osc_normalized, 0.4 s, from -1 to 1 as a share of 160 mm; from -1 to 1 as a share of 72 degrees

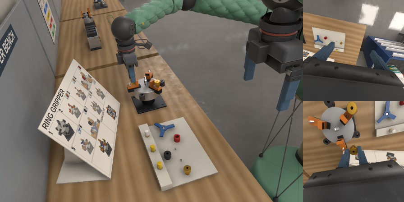R 894 -181 183, 0 1 -100, -6 100 1, 24. L 655 301 376, 0 0 -100, 0 100 0, 110. Camera 964 657 686, -13 -78 -61, -97 24 -10

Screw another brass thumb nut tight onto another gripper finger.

[0.068, -0.243, -0.051, 0.000, -0.001, 0.195, 1.00, 0.000, 0.000, 0.000, 0.000, 0.000, 0.000, -1.00]
